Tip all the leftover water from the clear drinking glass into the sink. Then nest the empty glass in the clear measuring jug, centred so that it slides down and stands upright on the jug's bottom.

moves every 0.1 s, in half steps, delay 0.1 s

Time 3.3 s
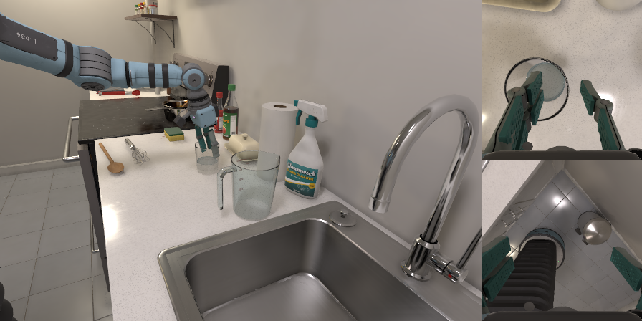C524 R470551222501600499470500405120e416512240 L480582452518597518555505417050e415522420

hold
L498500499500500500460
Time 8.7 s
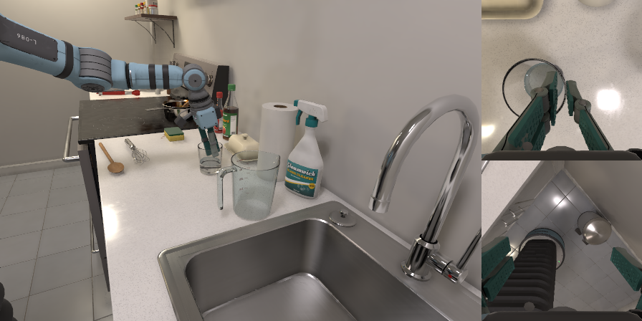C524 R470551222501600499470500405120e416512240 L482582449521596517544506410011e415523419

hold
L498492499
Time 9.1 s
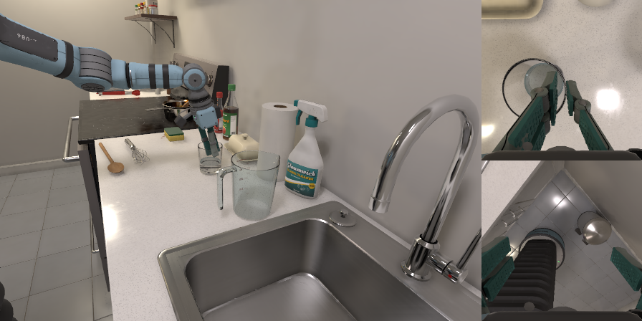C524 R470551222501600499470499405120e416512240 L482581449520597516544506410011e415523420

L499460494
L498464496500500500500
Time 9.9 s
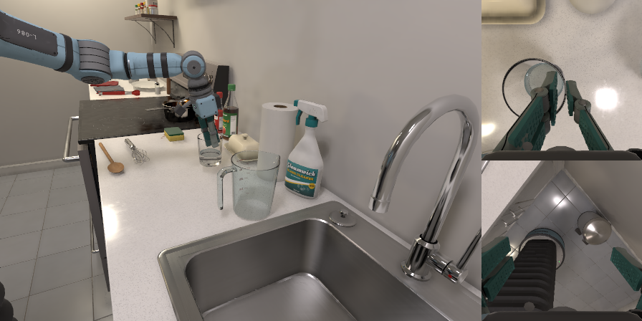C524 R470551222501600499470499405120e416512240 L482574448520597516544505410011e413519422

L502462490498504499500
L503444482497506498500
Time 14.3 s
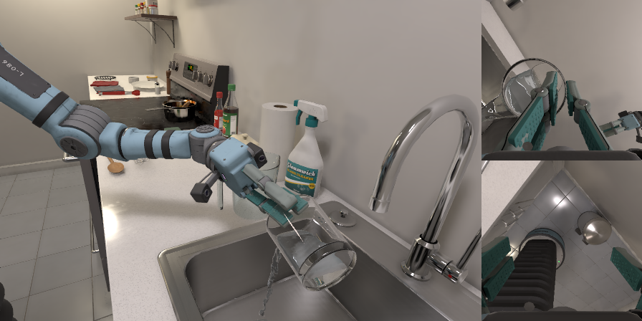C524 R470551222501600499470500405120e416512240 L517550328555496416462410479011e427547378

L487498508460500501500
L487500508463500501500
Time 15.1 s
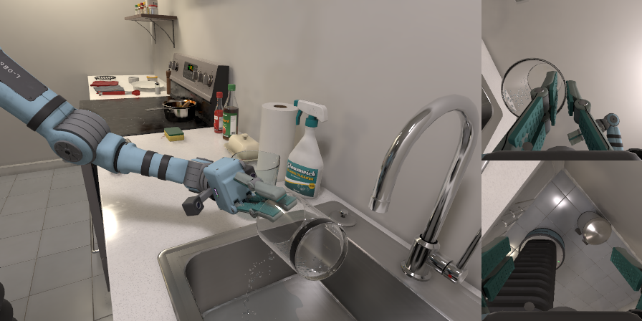C524 R470551222501600499470500405120e416512240 L515551330555473421464407507011e427548375

hold
hold
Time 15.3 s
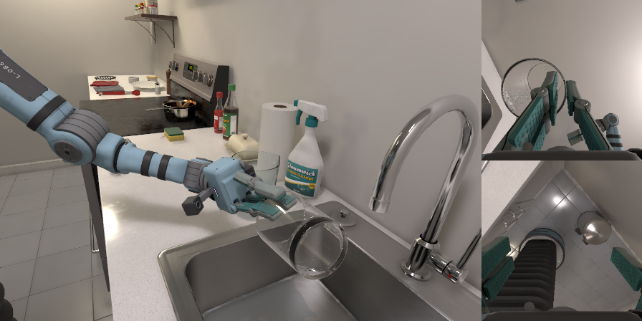C524 R470551222501600499470500405120e416512240 L515551330555473421464407507011e427548375

hold
hold
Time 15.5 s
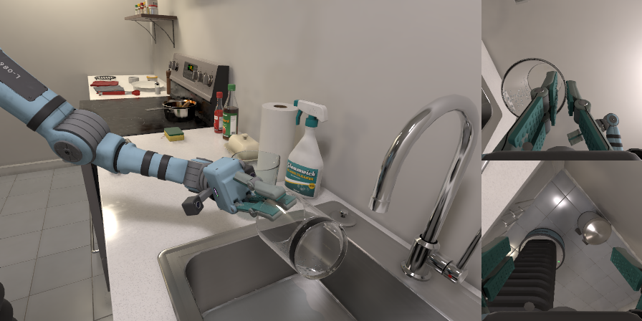C524 R470551222501600499470500405120e416512240 L515551330555473421464407507011e427548375

hold
L499498497504500501500
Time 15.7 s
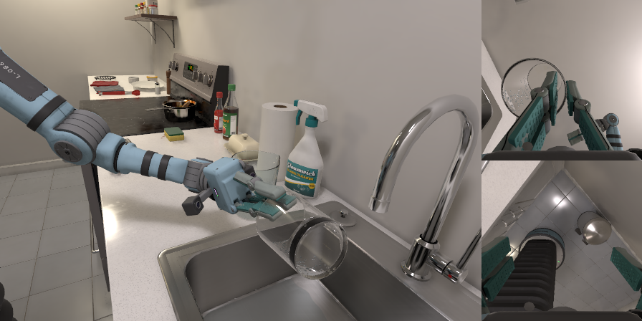C524 R470551222501600499470500405120e416512240 L515551330555473421464407507011e427548375

L501496496510500502500
L499496497520502502500
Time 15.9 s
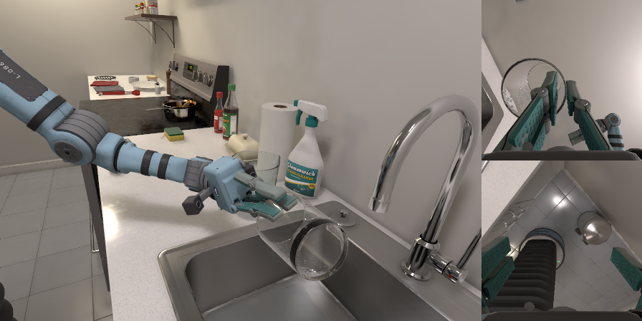C524 R470551222501600499470500405120e416512240 L515551330555476420464407504011e427548375

L497494501529502503500
L496490509540502506500
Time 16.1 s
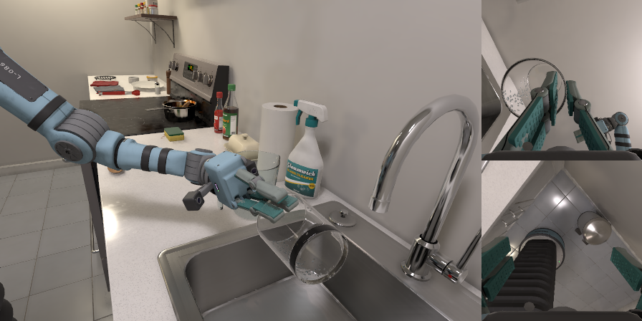C524 R470551222501600499470500405120e416512240 L515550329555487417467406492011e425549379

L494486520544502506500
L494480533549504507500
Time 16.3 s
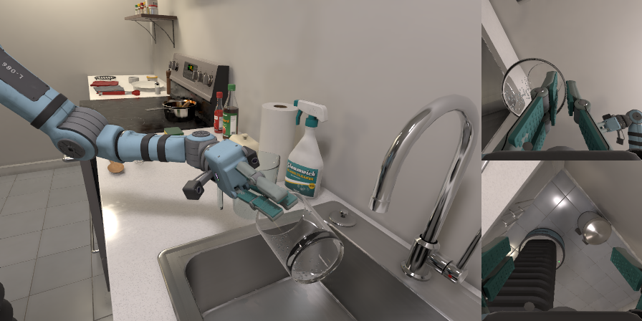C524 R470551222501600499470500405120e416512240 L515549331554504416470408476011e424548383

L495478545549506507500
L496476555546508508500
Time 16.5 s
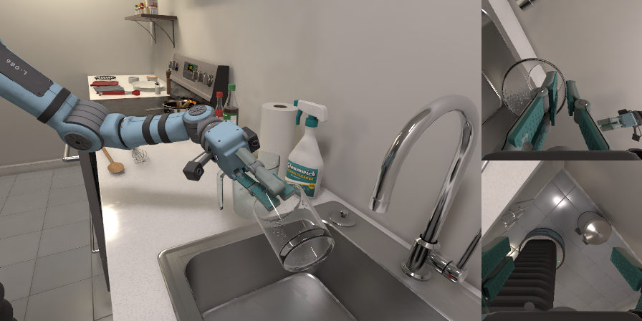C524 R470551222501600499470500405120e416512240 L514547336552522418472413459011e426544388

L496474565546510510500
L494472576548510509500
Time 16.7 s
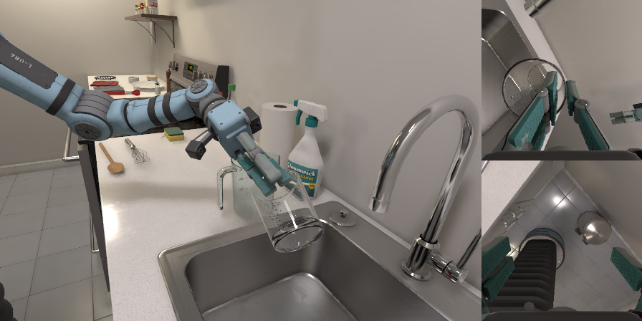C524 R470551222501600499470500405120e416512240 L514545343549538421474420446011e429539392

L491472586549508510500
L490468595549508510500
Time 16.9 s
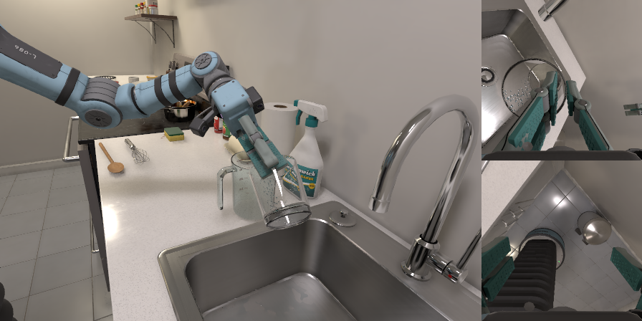C524 R470551222501600499470500405120e416512240 L513542352545554428476430433011e432533395

L489466600549510510500
L489474600549510507500
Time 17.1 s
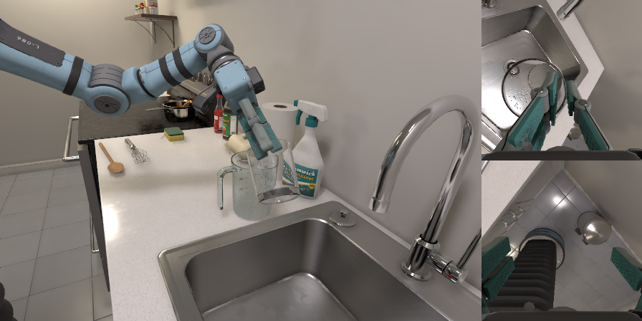C524 R470551222501600499470500405120e416512240 L512539360541565436476440424011e434529396

L490482598549510507500
L490490595550508508500
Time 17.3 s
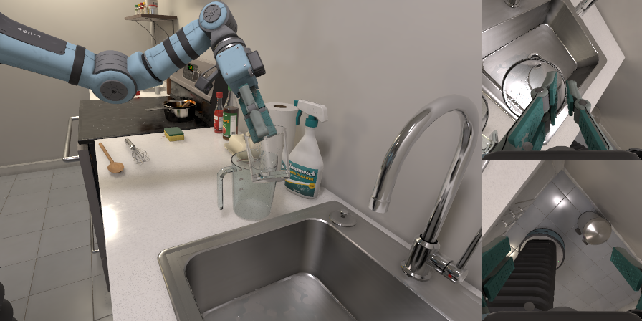C524 R470551222501600499470499405120e416512240 L511537373536579450475457413011e438520397

L489496590550508508500
L490502581547508506500
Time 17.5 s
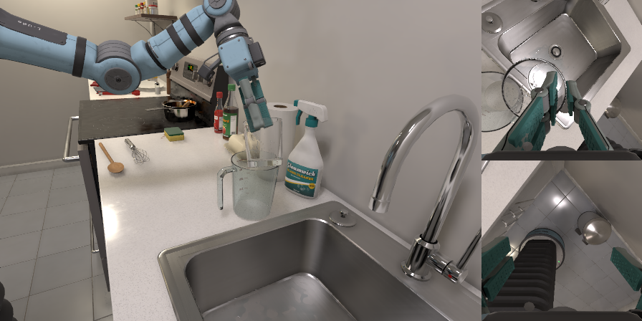C524 R470551222501600499470499405120e416512240 L510536381533586461474469409011e440518396

L491506572543508505500
L494510557535506505500
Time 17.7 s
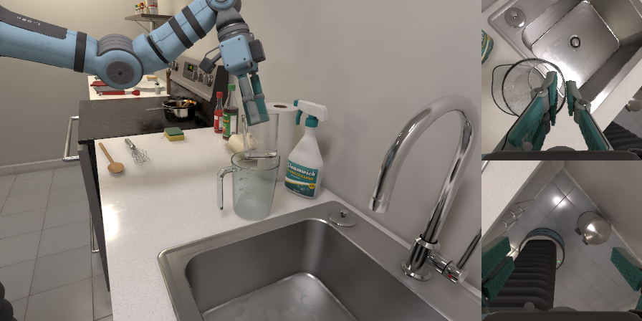C524 R470551222501600499470499405120e416512240 L509537391530593478472487405011e442514395

L494514540528506505500
L497514525519504501500
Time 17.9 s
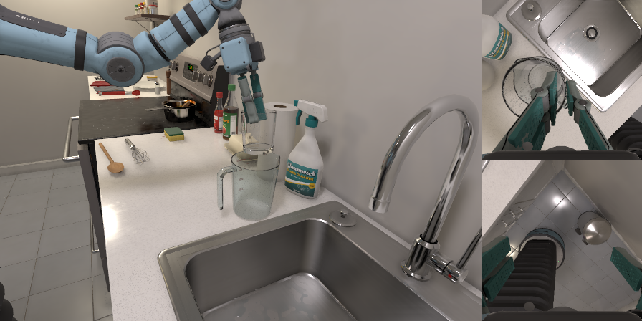C524 R470551222501600499470499405120e416512240 L509538396528595488471496404011e442514394

L499516516512504501500
hold
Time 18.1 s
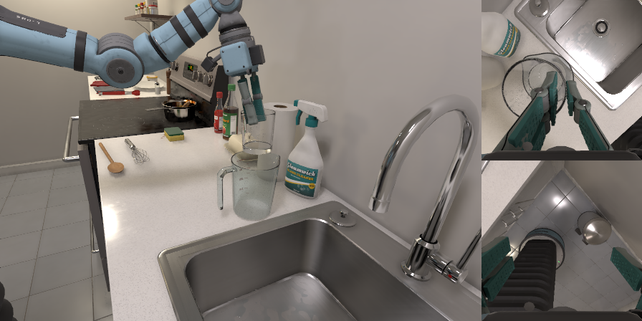C524 R470551222501600499470499405120e416512240 L509539398528596491470500405011e442514394

L497502501
hold
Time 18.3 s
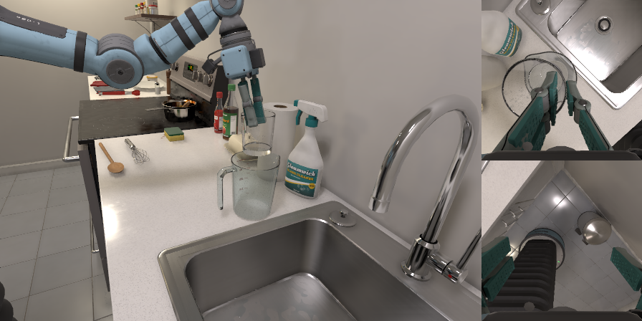C524 R470551222501600499470499405120e416512240 L509540398528596492469501405011e442515394

hold
hold
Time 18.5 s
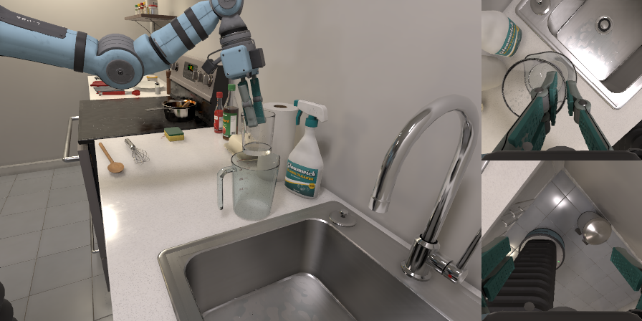C524 R470551222501600499470499405120e416512240 L509540398527596492469501405011e442515394

hold
L497496498
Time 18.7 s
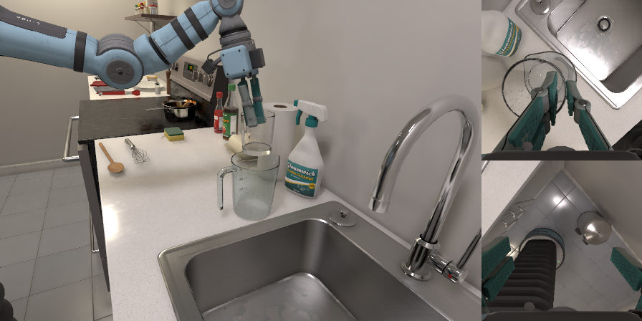C524 R470551222501600499470500405120e416512240 L509540398527596492469501405011e442515394

hold
hold
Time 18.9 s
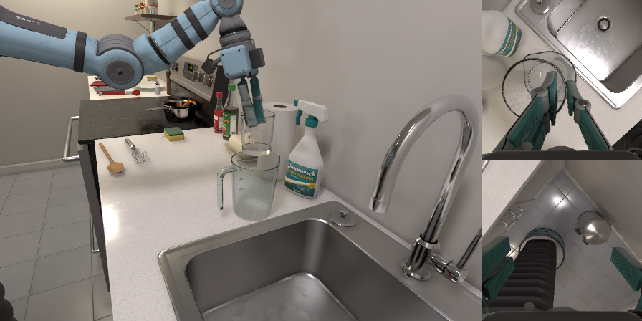C524 R470551222501600499470499405120e416512240 L509540398527596492469501405011e442515394

hold
L498510499
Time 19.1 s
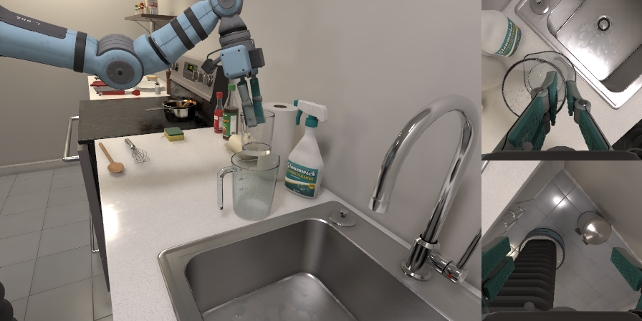C524 R470551222501600499470499405120e416512240 L509540398527596492469501405011e442515394

L501528498504500501500
L505552493507500505500
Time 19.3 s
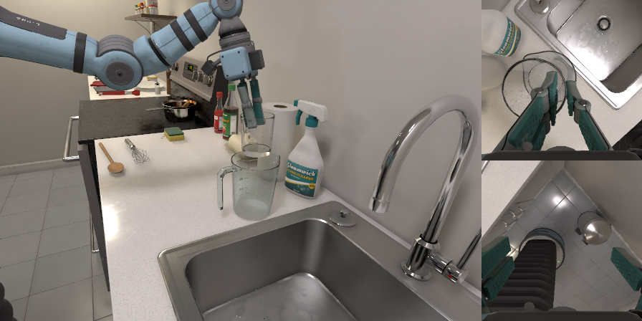C524 R470551222501600499470500405120e416512240 L509543398527596493469502405011e442516394

L506570492507500507500
L506580495504500508500
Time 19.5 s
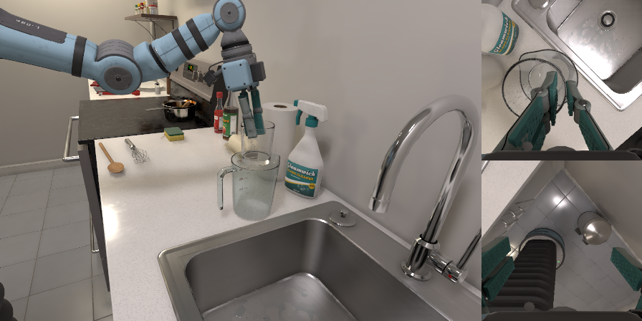C524 R470551222501600499470499405120e416512240 L510548397525597494469502405011e442517393

L504584501498500506500
L503576502
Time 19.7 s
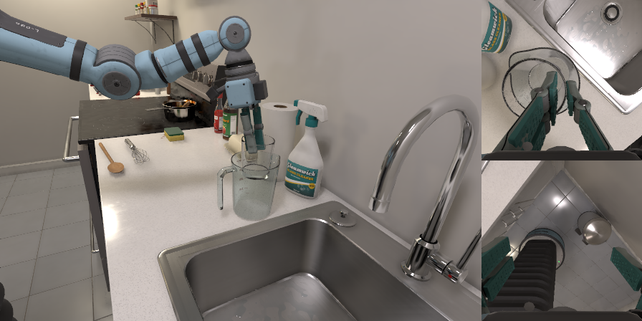C524 R470551222501600499470500405120e416512240 L511558397522597495469502405011e442519391

L502570501499498502500
L499558502
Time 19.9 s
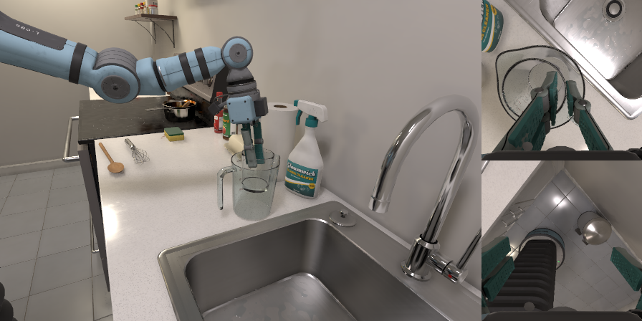C524 R470551222501600499470500405120e416512240 L511568397521598493469500405011e442521390

L496550502500500500500
L497540501
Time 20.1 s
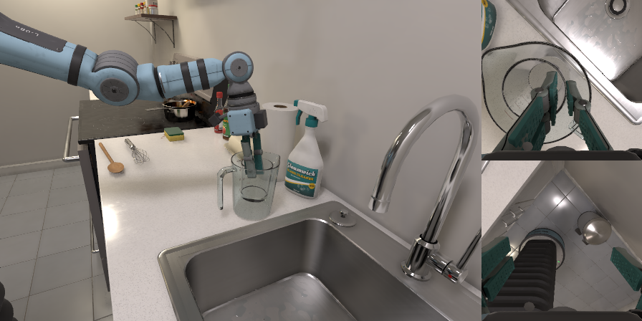C524 R470551222501600499470500405120e416512240 L511574398520598493469500405011e441523389

L497530501
L497518501
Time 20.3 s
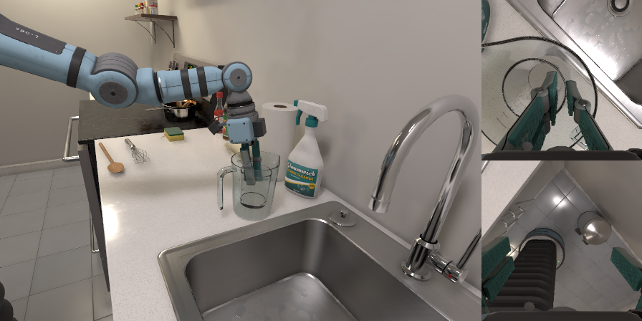C524 R470551222501600499470500405120e416512240 L511577398520598493469499405011e441524389

L497510501
L497504501
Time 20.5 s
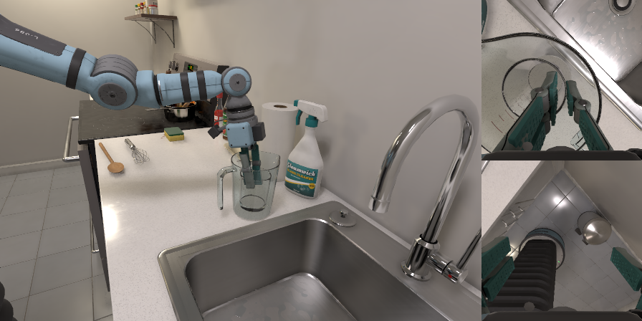C524 R470551222501600499470500405120e416512240 L510579398520598493469500405011e441524389

hold
hold
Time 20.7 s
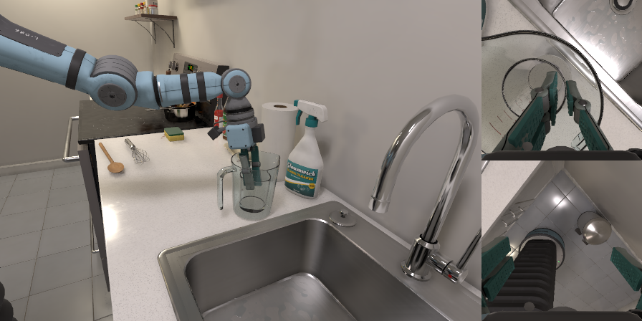C524 R470551222501600499470499405120e416512240 L510579398520598493469500405011e441524389

L500496500
hold
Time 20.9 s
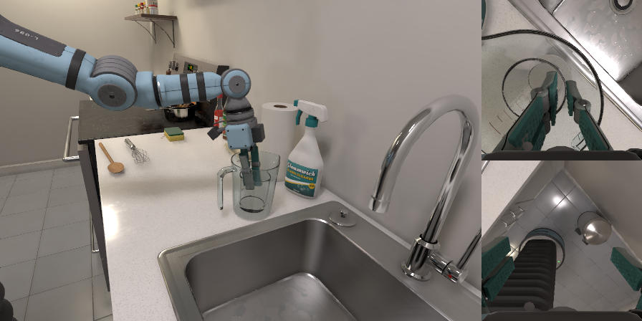C524 R470551222501600499470499405120e416512240 L510579398520598493469500405011e441524389

hold
L498500499500500500514
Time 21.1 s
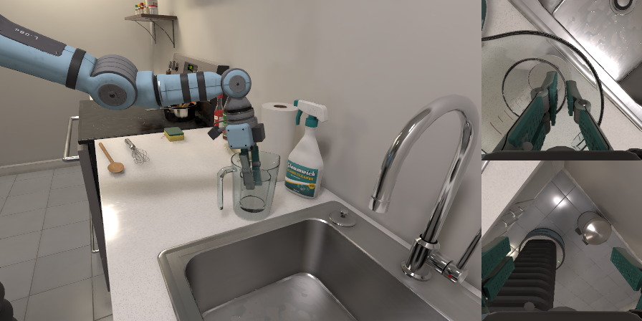C524 R470551222501600499470500405120e416512240 L510579398520598493469500405011e441524389

L498500499500500500506
hold
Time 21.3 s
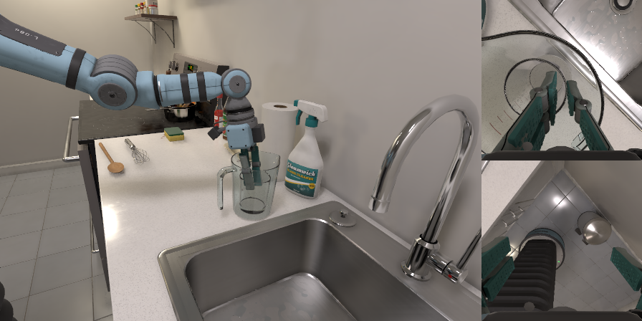C524 R470551222501600499470500405120e416512240 L510579398520598493469499405018e441524389

hold
L500498500
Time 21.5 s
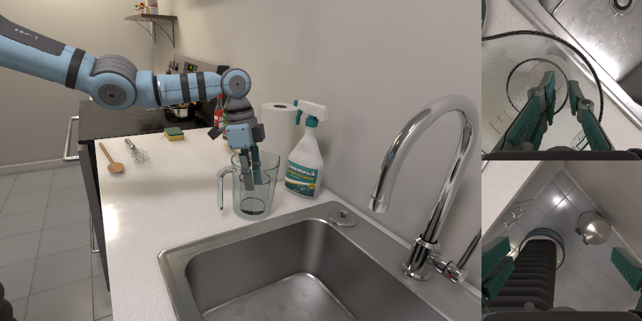C524 R470551222501600499470500405120e416512240 L510579398520598493469500405017e441524389

L500492500
L500484500
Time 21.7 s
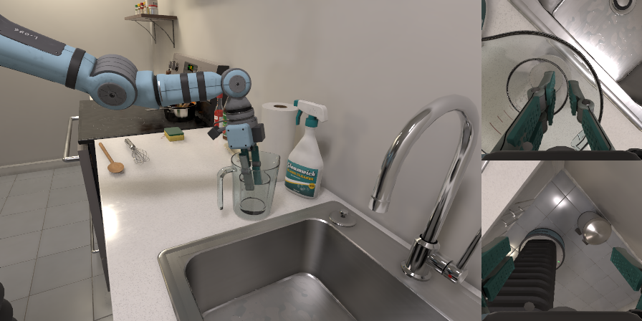C524 R470551222501600499470500405120e416512240 L510579398520598493469500405017e441524389

L499470502
L497454501
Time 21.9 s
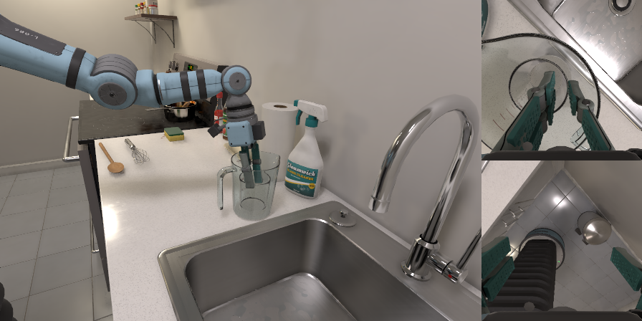C524 R470551222501600499470500405120e416512240 L510576398520598493469500405017e441524389

L497436501
L499424502500500500540
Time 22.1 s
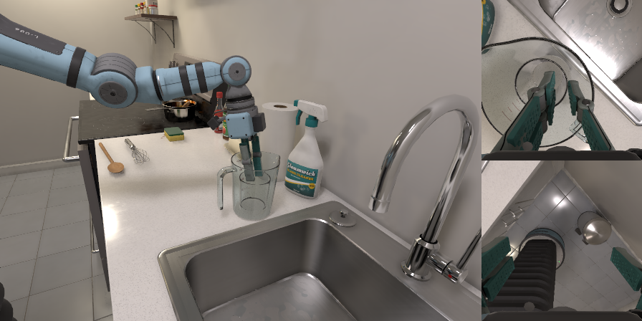C524 R470551222501600499470500405120e416512240 L510570398521598493469500405017e441523390

L499412502501500498540
L498406499505500496540
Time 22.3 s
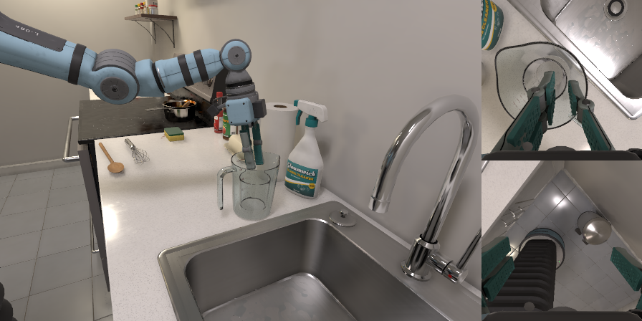C524 R470551222501600499470499405120e416512240 L510563398521598494469501405021e441522391

L498408499505500496540
L498416499504500498540
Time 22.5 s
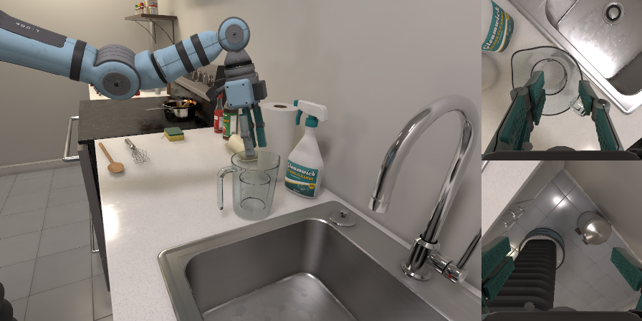C524 R470551222501600499470499405120e416512240 L510551398524597497469504405065e442518391

L498438496500500500540
L498462496500500500539
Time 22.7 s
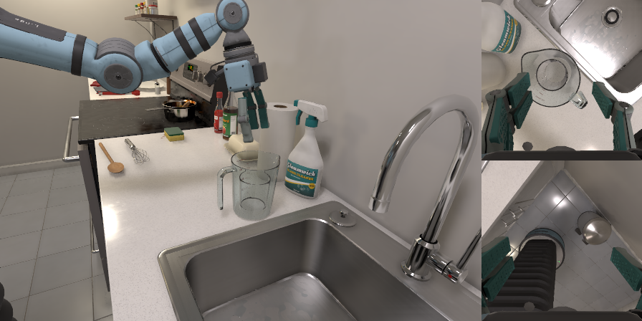C524 R470551222501600499470500405120e416512240 L510544398524597497470505405099e443515391

L499482497
hold
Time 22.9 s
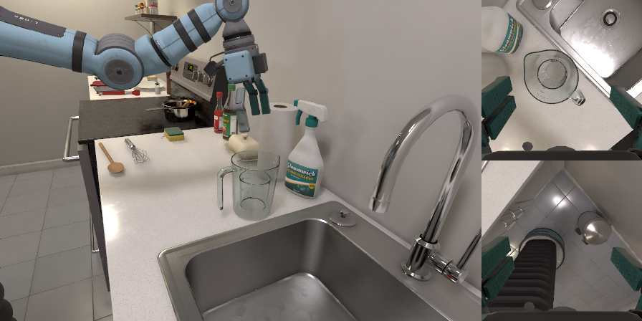C524 R470551222501600499470500405120e416512240 L510542398524597497470505405120e444514391

hold
hold
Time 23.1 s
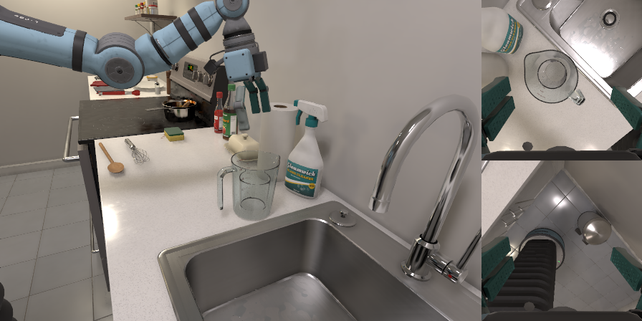C524 R470551222501600499470500405120e416512240 L510542398524597497469505405120e444514391

hold
hold
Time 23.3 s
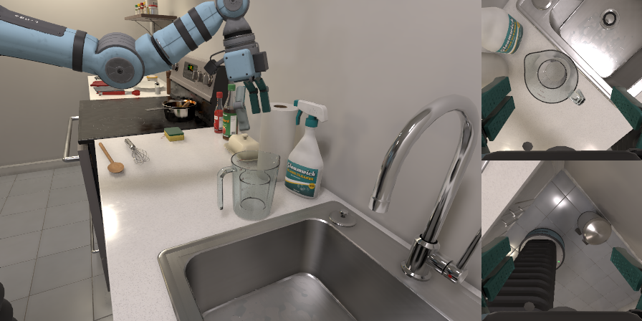C524 R470551222501600499470500405120e416512240 L510542398524597497469505405120e444514391

hold
hold
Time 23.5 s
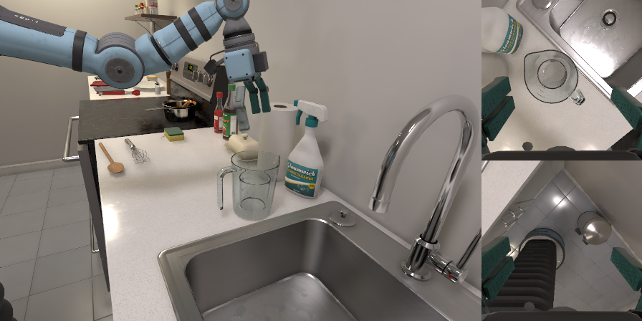C524 R470551222501600499470500405120e416512240 L510542398524597497469505405120e444514391

hold
hold
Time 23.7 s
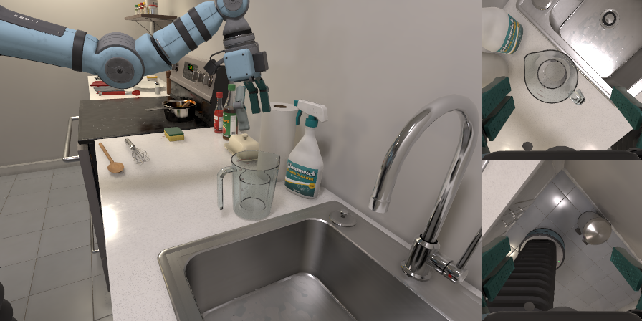C524 R470551222501600499470500405120e416512240 L510542398524597497469505405120e444514391

hold
hold
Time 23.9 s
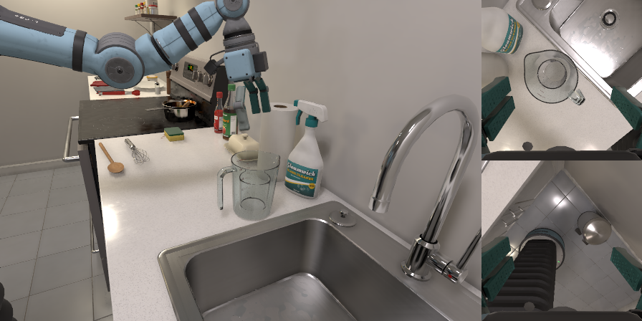C524 R470551222501600499470500405120e416512240 L510542398524597497469505405120e444514391

hold
hold
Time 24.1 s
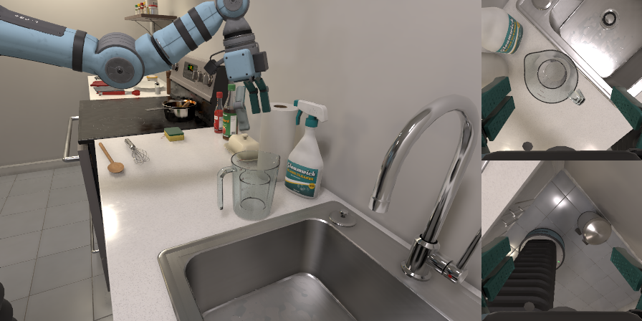C524 R470551222501600499470500405120e416512240 L510542398524597497469505405120e444514391

hold
hold
